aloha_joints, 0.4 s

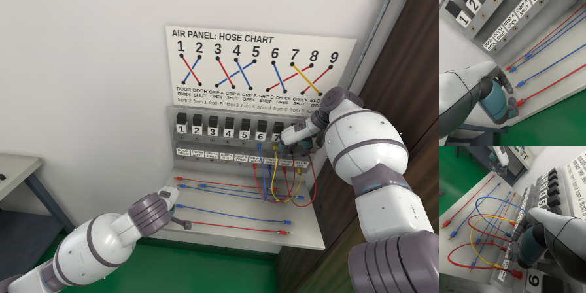R joints 93 14 -61 41 88 -86 -88, 920 -87 213, 25 -11 -96, -27 95 -18, 0, tips 24 47 134, 27 68 136, 9 54 93. L joints 25 28 -25 126 -9 -103 47, 575 245 41, 3 19 -98, -90 -42 -11, 3, tips 24 -42 133, 26 -75 136, 9 -54 92. Torso joints 537. Base. Camera 276 -102 708, 70 35 -63, 48 -88 4
[0.439, 0.483, -0.432, 2.206, -0.161, -1.804, 0.813, 0.02, 0.024, -0.042, 0.133, 0.026, -0.075, 0.136, 0.009, -0.054, 0.092, 1.630, 0.248, -1.059, 0.715, 1.544, -1.499, -1.536, 0.00, 0.024, 0.047, 0.134, 0.027, 0.068, 0.136, 0.009, 0.054, 0.093, 0.537, 0.000, 0.000, 0.000]

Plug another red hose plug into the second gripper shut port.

[0.441, 0.483, -0.431, 2.201, -0.158, -1.800, 0.813, 0.03, 0.024, -0.042, 0.133, 0.026, -0.075, 0.136, 0.009, -0.054, 0.092, 1.654, 0.195, -1.059, 0.605, 1.540, -1.498, -1.587, 0.00, 0.024, 0.051, 0.132, 0.028, 0.063, 0.135, 0.009, 0.055, 0.092, 0.537, 0.000, 0.000, 0.000]
